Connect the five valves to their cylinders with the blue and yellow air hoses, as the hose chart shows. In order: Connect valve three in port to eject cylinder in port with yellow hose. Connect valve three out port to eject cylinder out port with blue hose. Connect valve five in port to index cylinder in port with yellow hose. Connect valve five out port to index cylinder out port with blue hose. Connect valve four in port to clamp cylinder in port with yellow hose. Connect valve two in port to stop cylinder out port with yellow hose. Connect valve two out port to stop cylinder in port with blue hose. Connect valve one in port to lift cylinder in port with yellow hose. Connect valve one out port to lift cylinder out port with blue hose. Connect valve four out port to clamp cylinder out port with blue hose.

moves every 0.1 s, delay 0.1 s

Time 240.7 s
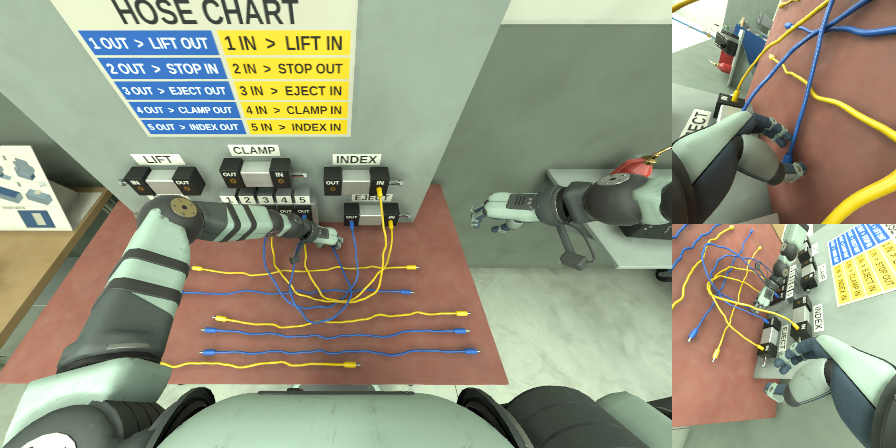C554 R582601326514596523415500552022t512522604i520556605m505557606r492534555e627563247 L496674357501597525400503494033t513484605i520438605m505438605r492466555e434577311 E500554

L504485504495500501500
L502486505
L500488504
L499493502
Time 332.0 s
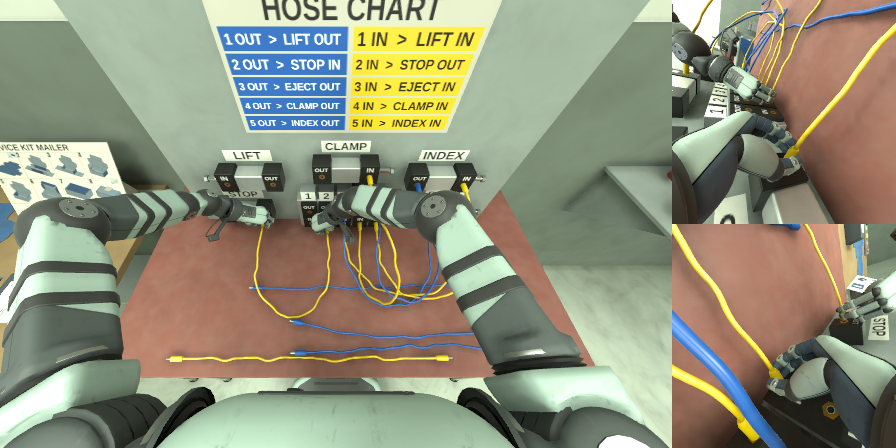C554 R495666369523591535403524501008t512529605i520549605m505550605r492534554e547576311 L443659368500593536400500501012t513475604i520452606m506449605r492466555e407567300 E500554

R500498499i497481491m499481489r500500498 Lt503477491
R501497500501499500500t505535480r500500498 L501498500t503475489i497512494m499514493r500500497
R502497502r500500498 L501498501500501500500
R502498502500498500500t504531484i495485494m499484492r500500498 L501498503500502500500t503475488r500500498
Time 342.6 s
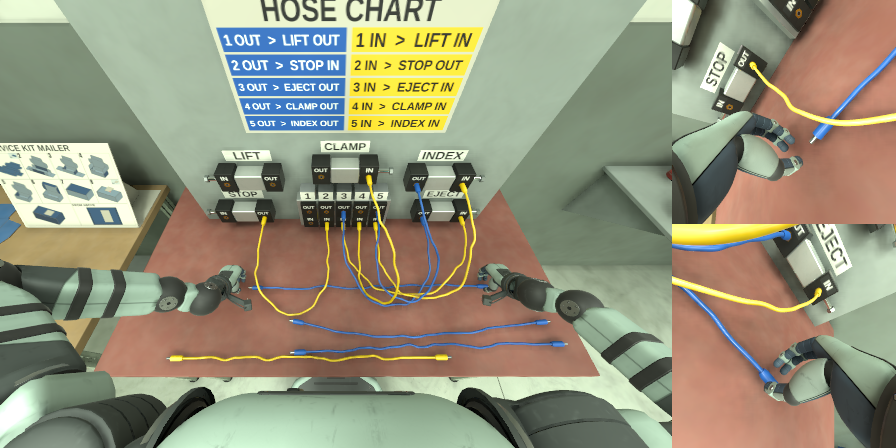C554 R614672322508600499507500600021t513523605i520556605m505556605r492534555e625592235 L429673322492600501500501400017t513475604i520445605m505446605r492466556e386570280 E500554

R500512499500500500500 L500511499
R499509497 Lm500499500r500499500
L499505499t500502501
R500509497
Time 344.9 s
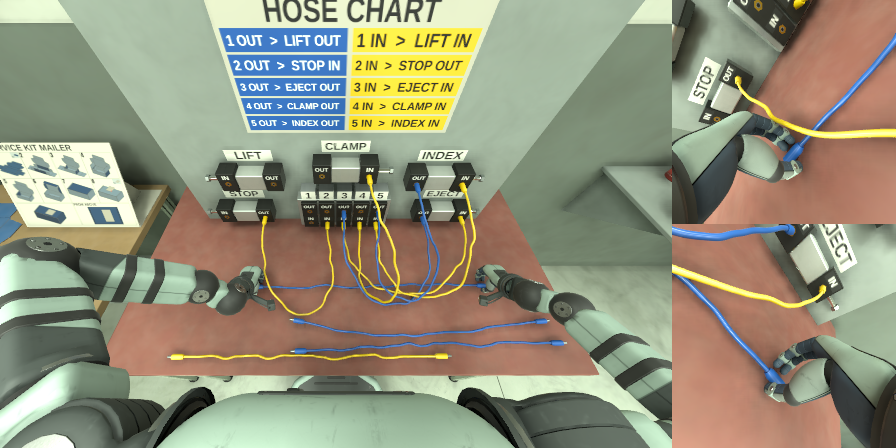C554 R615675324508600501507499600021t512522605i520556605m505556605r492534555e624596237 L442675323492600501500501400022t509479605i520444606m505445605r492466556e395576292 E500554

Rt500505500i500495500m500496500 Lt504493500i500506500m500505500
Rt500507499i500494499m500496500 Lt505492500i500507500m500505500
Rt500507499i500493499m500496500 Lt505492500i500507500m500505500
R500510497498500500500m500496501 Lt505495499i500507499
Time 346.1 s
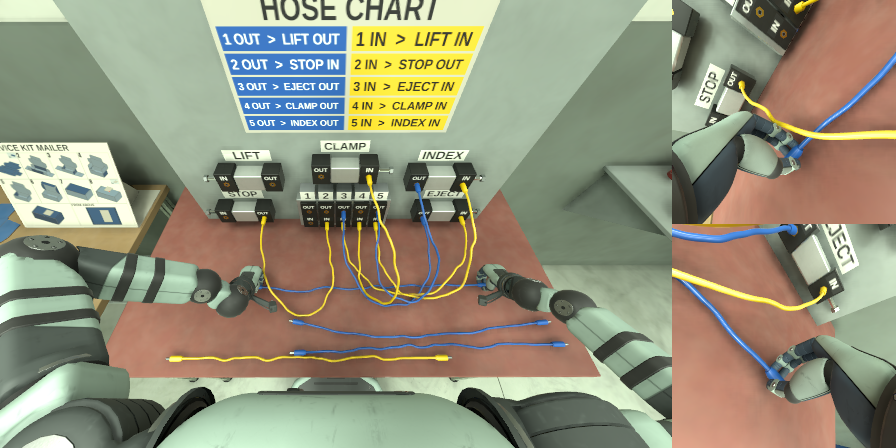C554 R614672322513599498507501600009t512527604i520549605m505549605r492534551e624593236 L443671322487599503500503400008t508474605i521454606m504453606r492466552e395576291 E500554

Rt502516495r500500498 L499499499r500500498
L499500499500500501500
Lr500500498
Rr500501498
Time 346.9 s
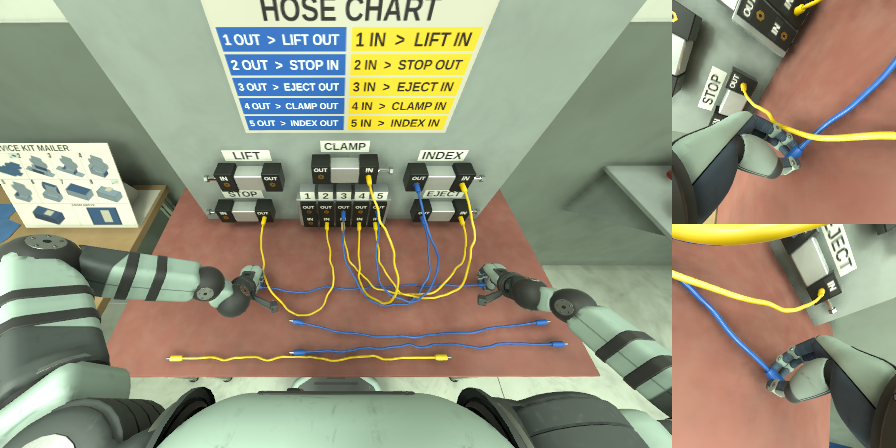C554 R614671322514599498507501600009t512527604i520548605m505549605r492535548e624593236 L443672321488599503500503400008t508474605i521454606m504453606r492465548e395576291 E500554

L498507500501500498500
hold
L500501499
hold
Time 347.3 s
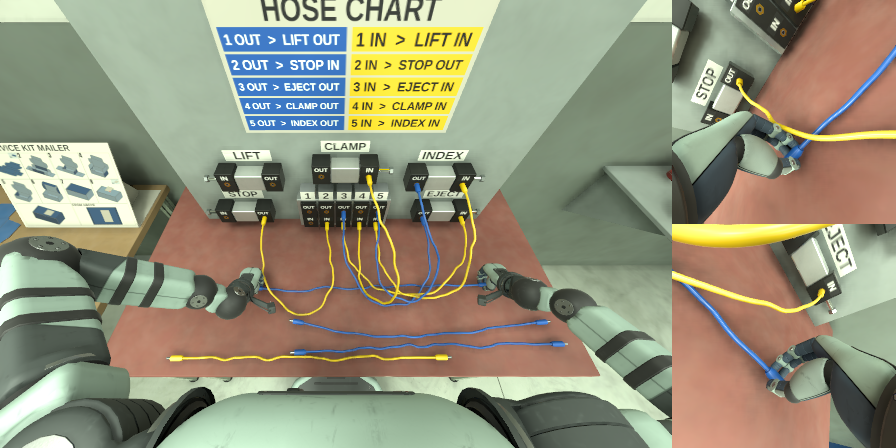C554 R614671322514599498507501600009t512527604i520548605m505549605r491536547e624593236 L442675322492600504500504400008t508474605i521454606m504453606r492465547e395576291 E500554

hold
L495498499t506481494i498508497m500507496r500499500
L492495499t505490497i499501499m500501498r500500503
L490493500500500500500t504500499i500492500m501494499r500501504
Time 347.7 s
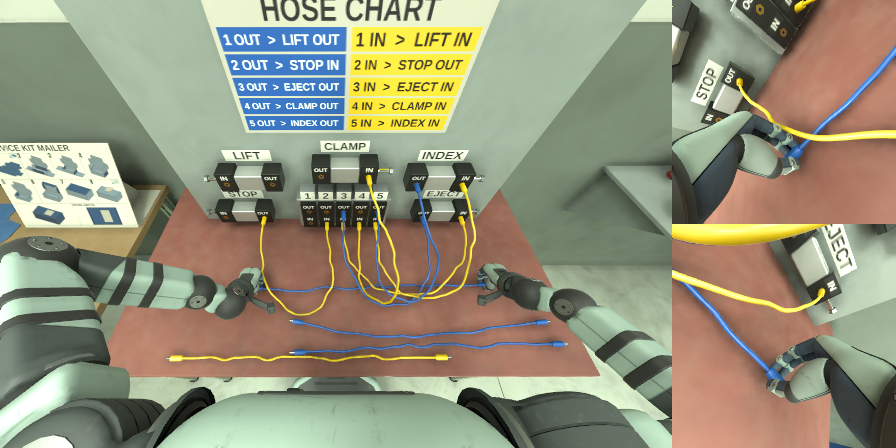C554 R614672322514599498507501600009t512527604i520548605m505549605r491536547e624593236 L442675322492600504500504400008t509474605i521454606m505453606r492465547e394575290 E500554

L489493500499500500500t503504500i501489500m501492500r500503506
L489493499t502505500i500492499m501492500r500502506
L490493499i499496499m500496500r500500504
L490493499t500501500e490496488
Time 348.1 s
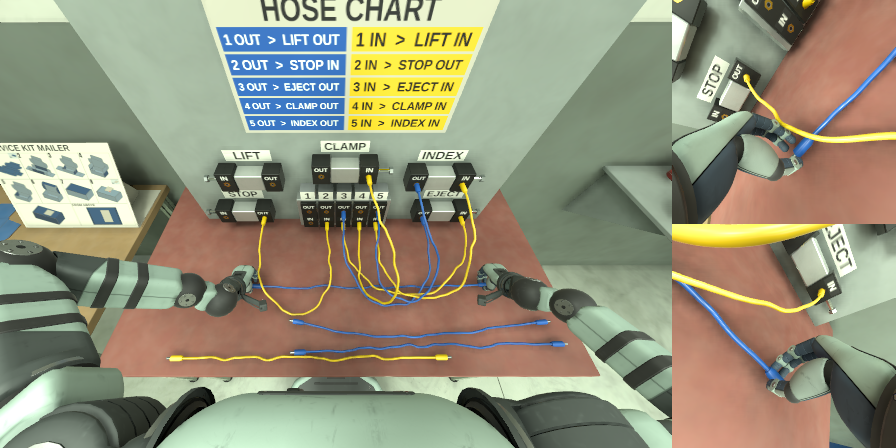C554 R614671322514599498507501600009t512527604i521548605m506549605r491536547e624593236 L437672322492600503500503400020t513476605i521444606m506445605r492467553e391572287 E500554

L490493499i499501500
L490493499499500500500
L490493499
L491493499
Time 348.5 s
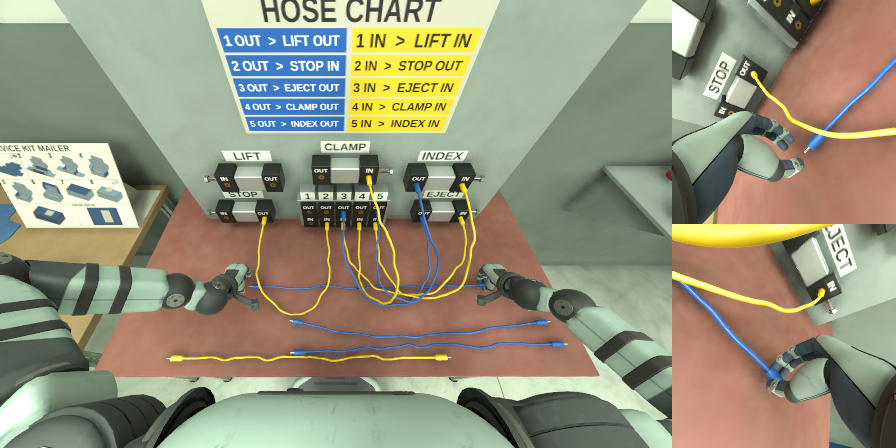C554 R614672322514599498507501600009t512527604i521548605m506549605r491536547e624593236 L433669322492600502500502400022t513478605i520444605m505443605r492466555e386570280 E500554

L492494499
L494496499
hold
hold
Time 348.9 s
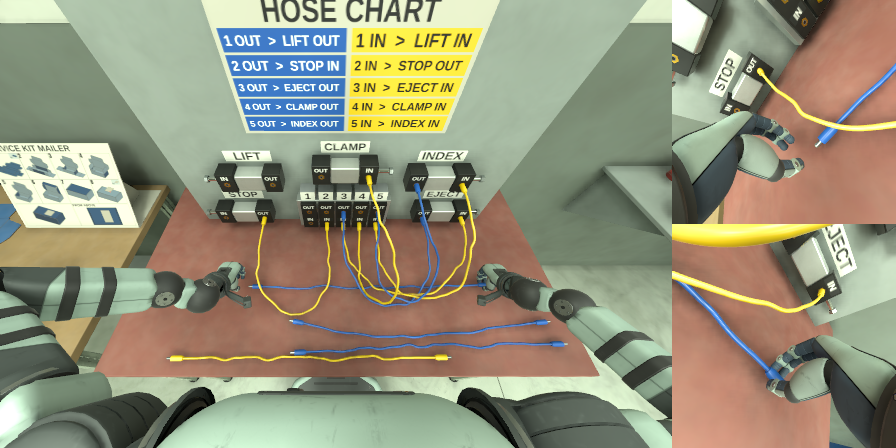C554 R614672322514599498507501600009t512527604i521548605m506549605r491536547e624593236 L430667322492600502500502400021t513478605i520444605m505443605r492466555e384569277 E500554

hold
L499507501500501500500t500498500i500501500
L497513502500502500500t500493498i500503499m500503499r500500499
L497516501t500499500i500501500m500501500r500500501
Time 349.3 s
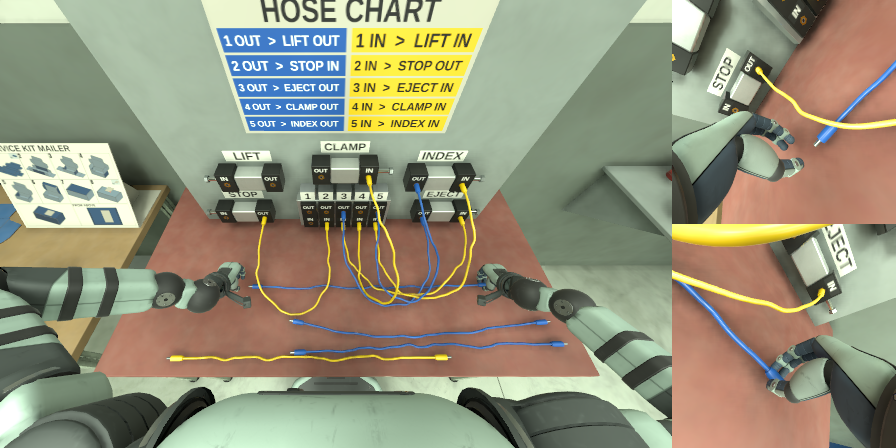C554 R614672322514599498507501600009t512527604i521548605m506549605r491536547e624593236 L429670323492600502498501400018t513475604i520445605m505444605r492466555e385570279 E500554

L498516501m500501500r500500501
L499514500
L499510499
L500505499
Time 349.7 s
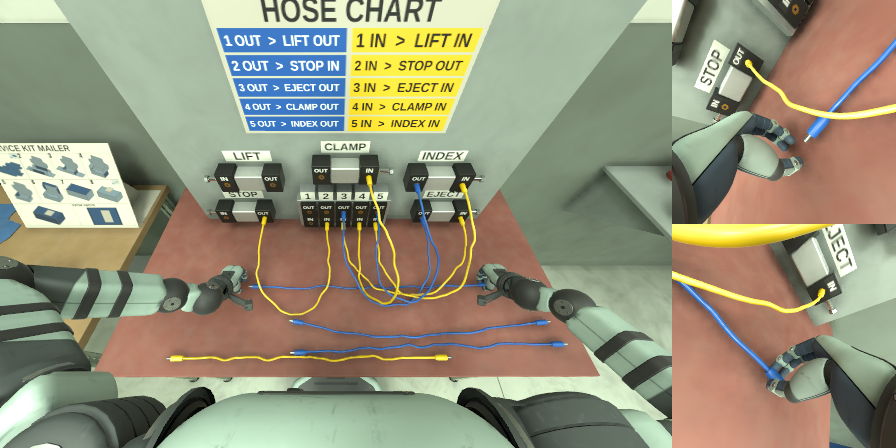C554 R614672322514599498507501600009t512527604i521548605m505549605r491536547e624593236 L429676323492600502498502400019t512476605i520445605m505445605r492466556e387573282 E500554

hold
hold
hold
L499500500
Lt502501500
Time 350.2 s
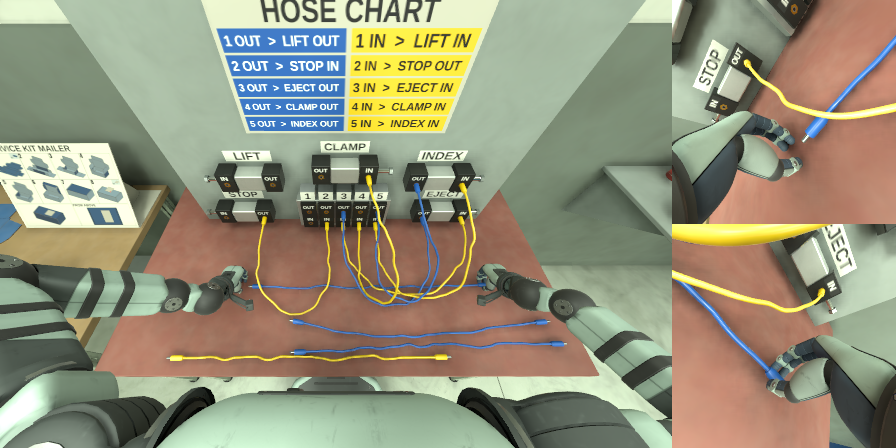C554 R614672322514599498507501600009t512527604i521548605m506549605r491536547e624593236 L429676323492600502498502400018t512476604i520445605m505445605r492466556e387573282 E500554

hold
hold
Lt502501500i500499500m500499500
L499501498
hold
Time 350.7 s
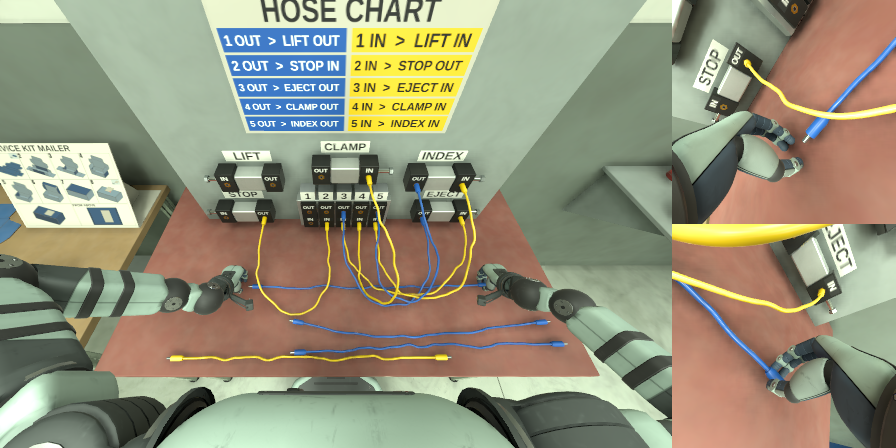C554 R614672322514599498507501600009t512527604i521548605m505549605r491536547e624593236 L429676323492600502498502400019t513477604i520445605m505444605r492466556e387573282 E500554

L504501498
L512501498
L519501498
Rm499494498 L523501499
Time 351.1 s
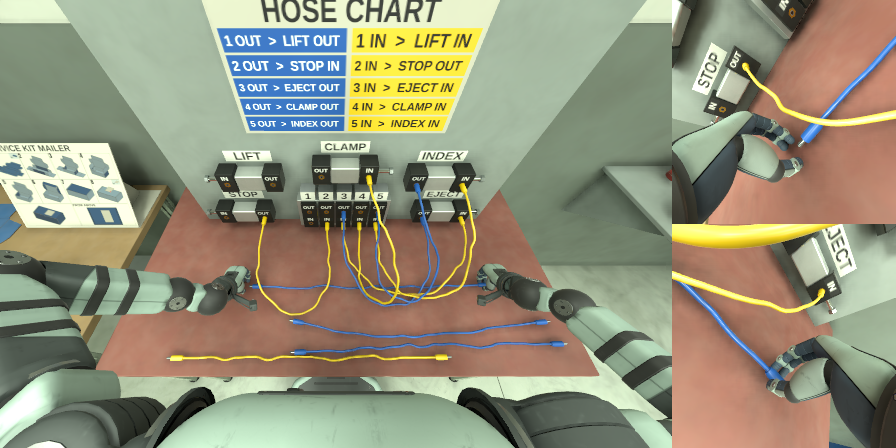C554 R614672322514599498507501600009t512527604i521548605m506549605r491536547e625593236 L432676323492600502498502400020t513476604i520445605m505444605r492466556e388573284 E500554

L522501499
L518501499
L512503498t501502501
L506504498
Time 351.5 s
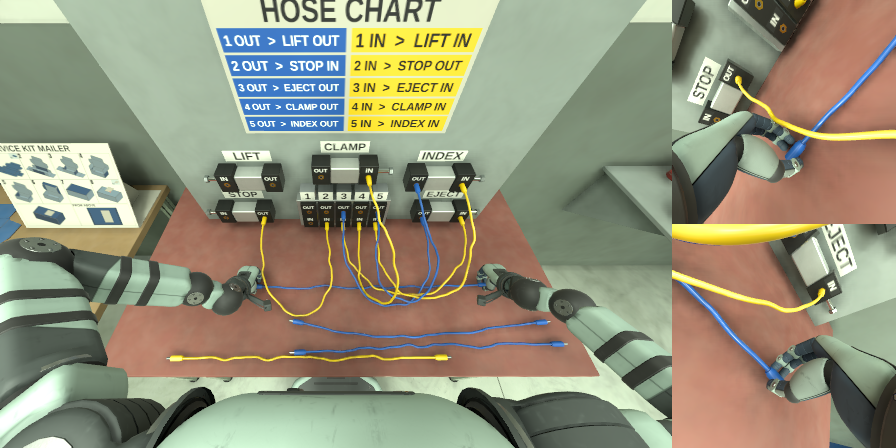C554 R614672322514599498507501600009t512528604i521549605m505550606r491536547e624593236 L441676323492600502498502400020t511477604i520445605m505444605r492466556e394575290 E500554

L503505498t503502501
hold
Lt506502501i501499500
hold
Lt506501501
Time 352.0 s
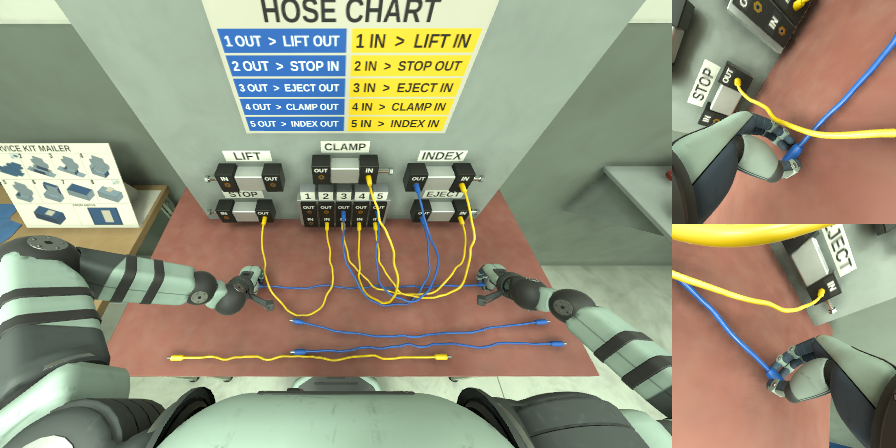C554 R614672322514599498507501600009t512528604i521549605m505550606r491536547e624593236 L441676323492600502498502400019t509476604i520445605m505444605r492466556e395575291 E500554

L501505499499501500500t504497500i500503500m500504500
L501506499498501500500t504496500i500504500
Lt504495500m500505500
Lt503495500i500504500m500505500
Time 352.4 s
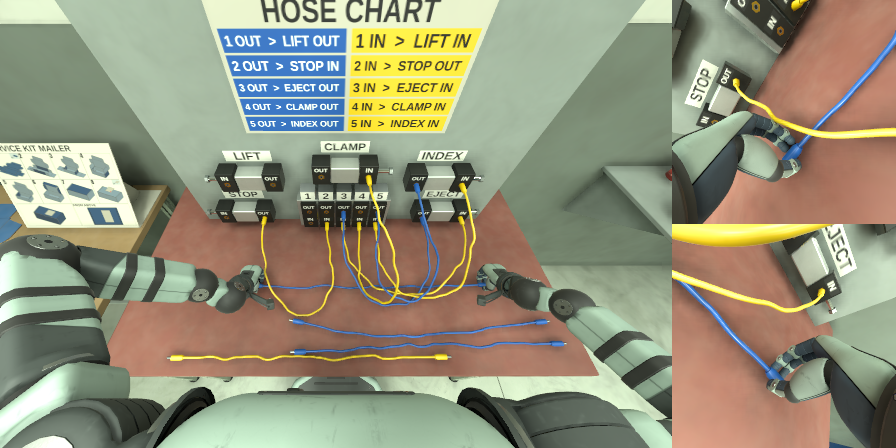C554 R614672322514599498507501600009t512528604i521549605m505550606r491536547e624593237 L442676324492600501498501400016t510476604i520447605m505447605r492466556e395575292 E500554

L499506497499500500500t503495500i500504500m500505500
Lt503494500i500504500m500505500
Lt503499500i500505500m500499500
Li500505500
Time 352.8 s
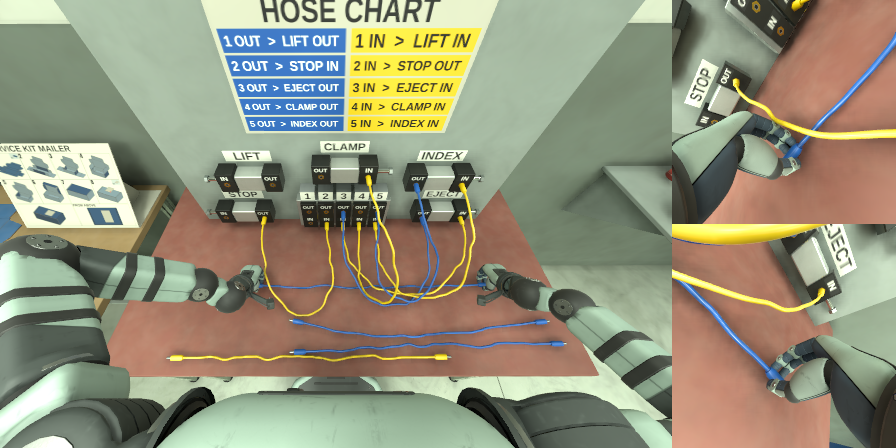C554 R614672322514599498507501600009t512528604i521549605m505550606r491536547e624593237 L442676324492600500498500400012t509474605i520449605m506451606r492466556e395575292 E500554

L499504497
L499500496t503491498i499502499m500505499r500500499
L500494496499500503500t503485496i499504498m499508498r500500497
L502488498500500506500t503481494i498507497m499509496
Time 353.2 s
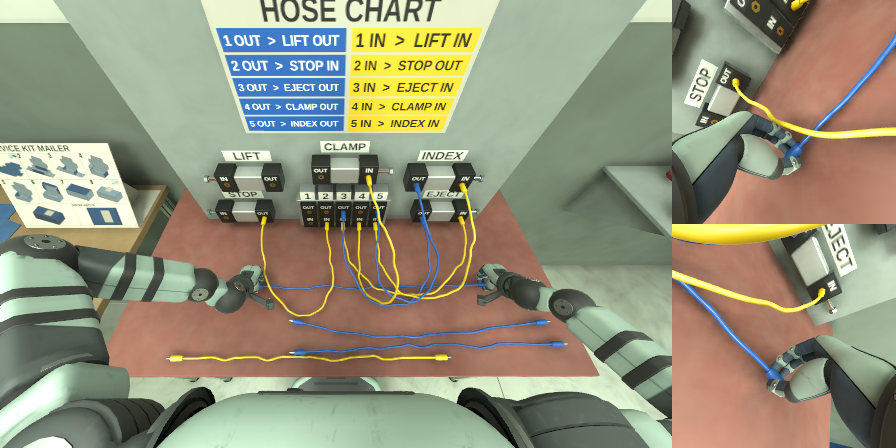C554 R614672322514599498507501600009t512528604i521549605m505550606r491536547e624593236 L442675323490600500498499400010t512473605i520451605m505451606r492466555e395575291 E500554

L502488499r500500497
L501494500500500502500
Lr500500498
L499500499r500500498
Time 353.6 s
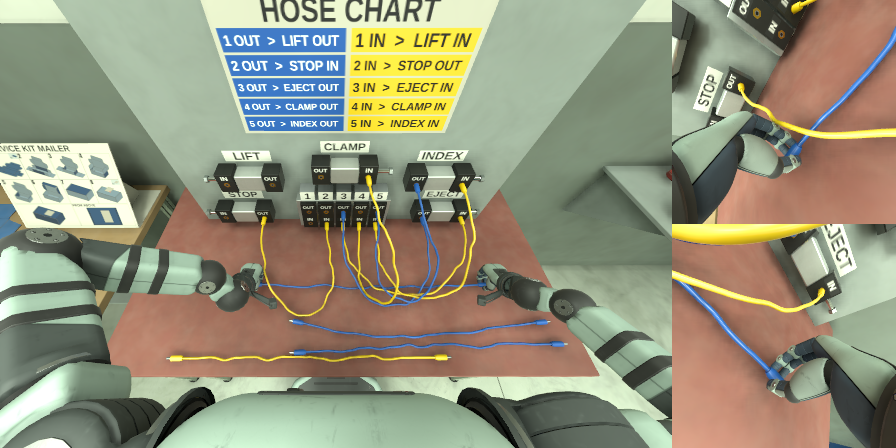C554 R614672322514599498507501600009t512528604i521549605m505550606r491536547e624593236 L442672323486599500498499400009t512472605i519451605m505451605r492466552e396574293 E500554

hold
Lr500500498
R499497499500500499500t503519493i497490496m500491496 L500498499500500501500t503479492i499509496m500510495r500500498
R497491499500500496500t503522492i497488495m500490495 L503492499500500504500t503476491i499511496m500511495
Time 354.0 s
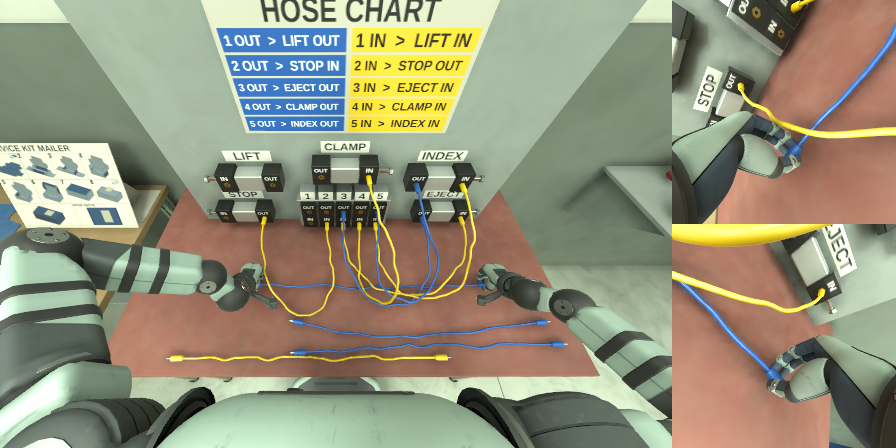C554 R614672322514599498507501600009t512528604i520549605m505550606r491536547e624593236 L442672323486599500498499400009t512472605i519451605m505451605r492466550e397574293 E500554

R495484500500500492500 L505485498500500507500r500499498
R494480500500500490500t503522491i498487495 L506481498500500510500t503476490m499512494e534501527
R493478499499500489500 L507479499500500511500e549493534
R493480499499500490500 L508479500500500511500e557484532
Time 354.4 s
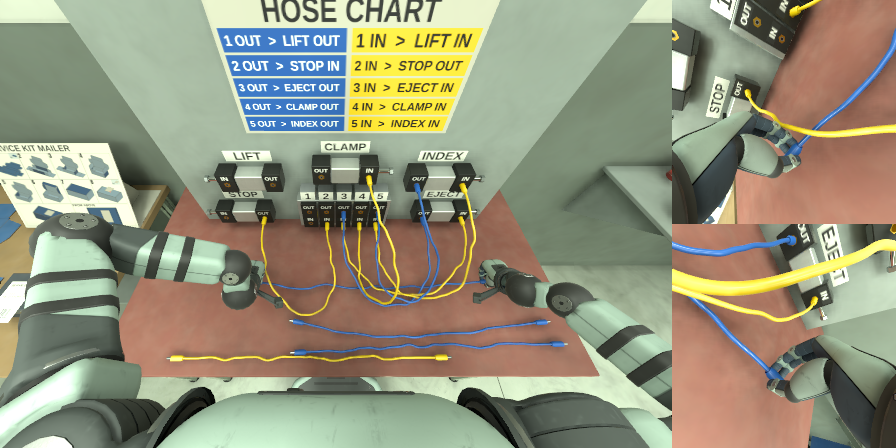C554 R612665322526597498508500600008t512528604i520548605m506549605r491536547e625591237 L444665322475597499498499400008t511472605i521451605m507451606r492465547e405574300 E500554

R494482499499500491500e498509504 L506480500501500510500t504476490i497511496m498513494r499499499e558473526
R494483499499500493500e496515503 L504482500501500508500e553469517
R493482500500499493500e490528500 L503483499500500508500e547471511
R494483500500499493500e475556493 L502483499500499508500e542476506
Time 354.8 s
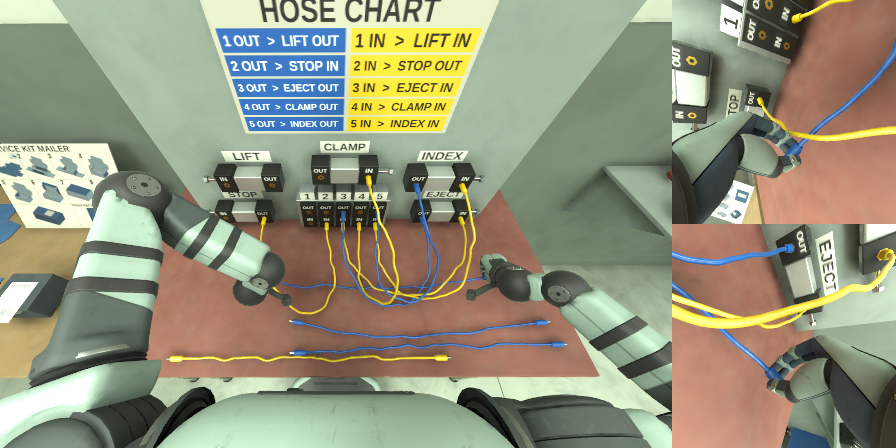C554 R609656322539592497507500600008t512528604i520548605m506549605r491536547e623597239 L446656322461592500497499400008t512472605i520451606m507451606r491464546e433561311 E500554

R498490498500500495500e473553492 L501488499501499506500e528484502
R500497497e486524497 Le511494501
Re496505501
hold
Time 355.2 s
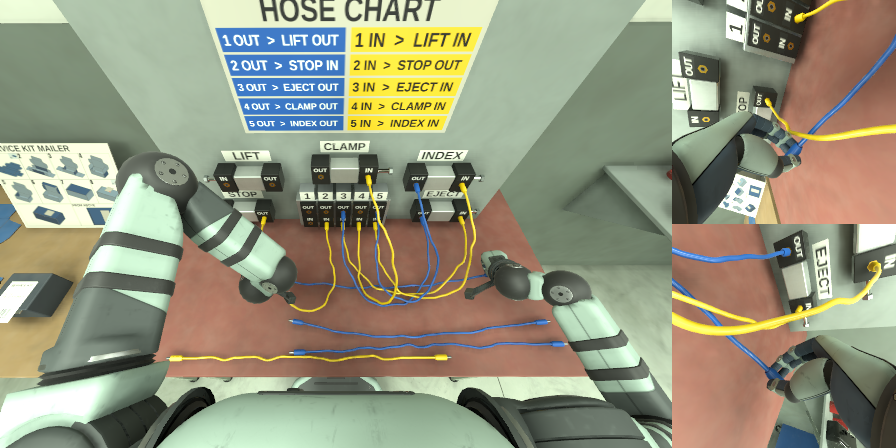C554 R609653322543590497507500600008t512528604i520548605m506549605r491536547e616610237 L447652323456590501498500400008t512472605i520451606m507451606r491464546e441557312 E500554

R499499499
hold
B495500500
B484500500
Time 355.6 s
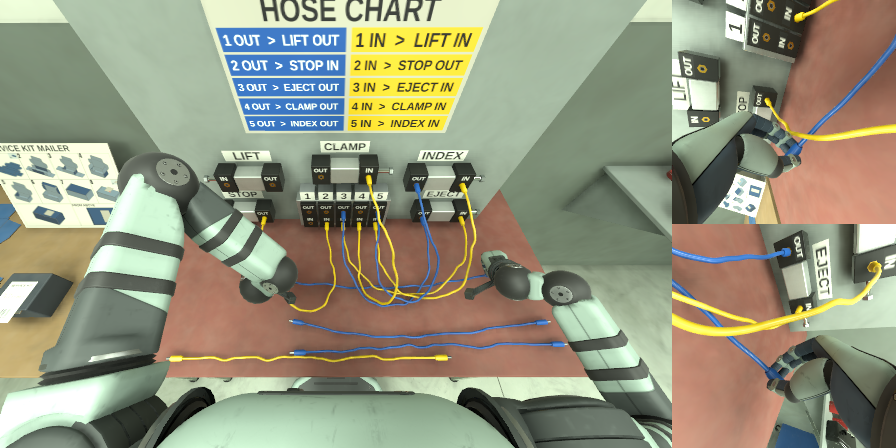C554 R609653322543590497507500600008t512528604i520548605m506549605r491536547e616610236 L447653322456590501498500400008t512472605i520451606m507451606r491464546e441557312 E500554

B469500500
L499497494 B456500501
B447500501
B444501501
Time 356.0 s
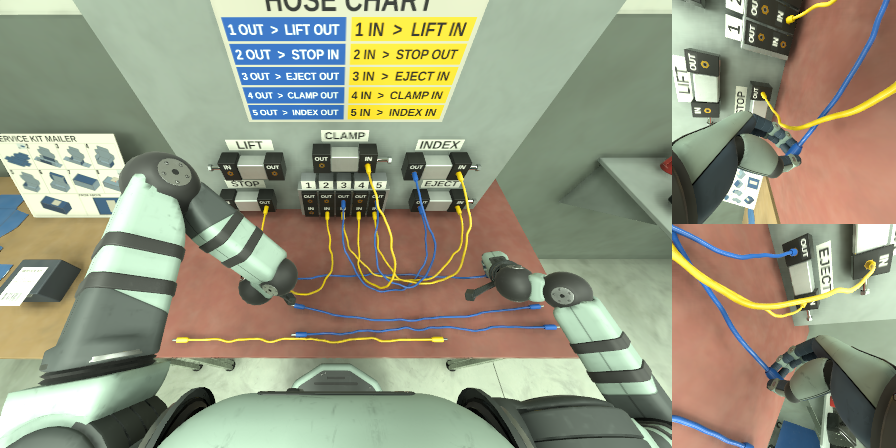C555 R609653321543590497507500600008t512528604i520548605m506549605r491536547e616610237 L447653321456590500498500400008t512472605i520451606m507451606r491464546e442557313 E500554

B447501500
B455500500
B467500501
B481500501
